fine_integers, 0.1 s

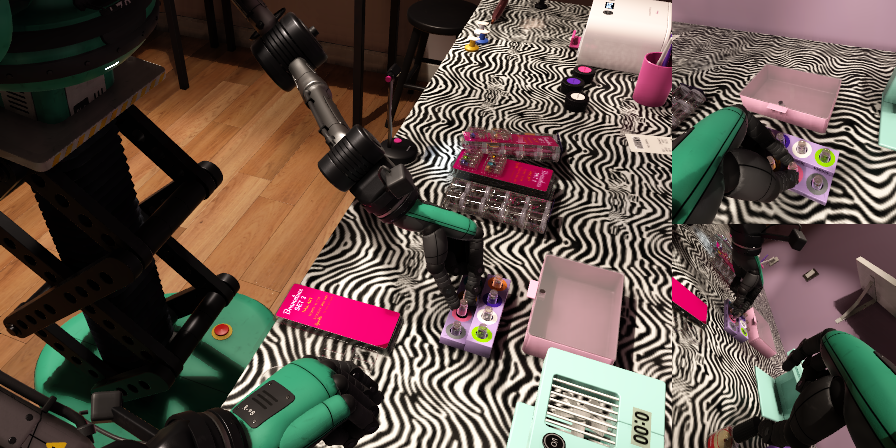R 558 -320 115, 48 32 -82, 24 85 47, 40, tips 15 9 125, 15 84 126, 6 43 74, -10 40 66, -22 40 60. L 607 -54 40, 35 -41 -84, -77 -64 -1, 0, tips 14 -38 125, 16 -58 127, 6 -44 68, -10 -42 60, -22 -40 55. Camera 658 -595 614, -28 70 -66, 93 37 0
55822,-31968,11454,4890,25960,5794,3952,1507,915,12453,1510,8399,12562,630,4336,7420,-1026,4010,6635,-2163,3955,5972,60672,-5442,4032,25455,-11886,7556,0,1418,-3772,12518,1584,-5801,12674,638,-4394,6784,-1035,-4174,6047,-2166,-4044,5481

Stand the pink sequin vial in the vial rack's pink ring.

55820,-31964,11457,4889,25959,5795,3932,1518,841,12408,1501,8449,12564,631,4337,7431,-983,4012,6617,-2140,3932,5905,60691,-5452,3942,25455,-11887,7551,0,1619,-4472,12318,1693,-4947,12359,638,-4393,6794,-1051,-4194,6043,-2132,-4035,5487
